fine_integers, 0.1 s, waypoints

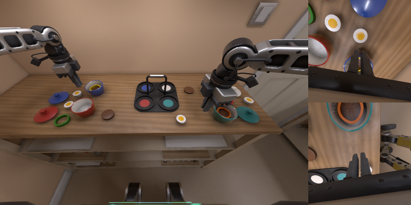R 378 -205 958, 1 1 -100, -99 -12 -1, 7. L 536 379 954, 0 0 -100, 98 19 1, 7. Base. Head 0 48. Camera 119 0 1276, 67 0 -74, 0 -100 0
37847,-20525,95849,-23444,20762,-21,669,53572,37915,95430,20028,24198,107,725,0,0,0,-16,8395

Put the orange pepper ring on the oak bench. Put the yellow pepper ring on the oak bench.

38570,-25768,95574,-23469,20748,78,835,54756,34819,95378,20025,24176,-39,677,-3,2,3,-182,8332
